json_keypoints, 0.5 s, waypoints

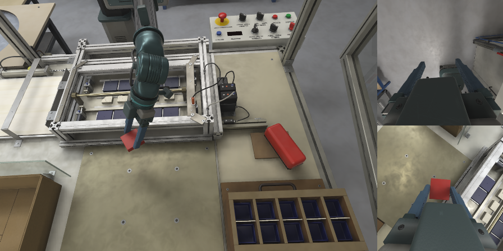R 54 -944 134, -41 -25 -88, -53 85 0, 52. L 794 169 105, 0 0 -100, 0 -100 0, 80. Camera 246 -1256 704, -3 52 -86, 100 -2 -5
{"right": {"points": [103.1, -913.3, 239.1, 73.8, -974.3, 133.5, 35.1, -913.1, 133.8]}, "left": {"points": [793.4, 168.5, 225.4, 793.5, 118.8, 105.3, 793.5, 218.8, 105.5]}}

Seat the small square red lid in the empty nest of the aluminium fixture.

{"right": {"points": [95.4, -800.9, 238.8, 38.2, -833.8, 133.3, 37.9, -768.4, 133.4]}, "left": {"points": [793.2, 168.9, 225.6, 793.4, 119.0, 105.6, 793.4, 219.0, 105.7]}}
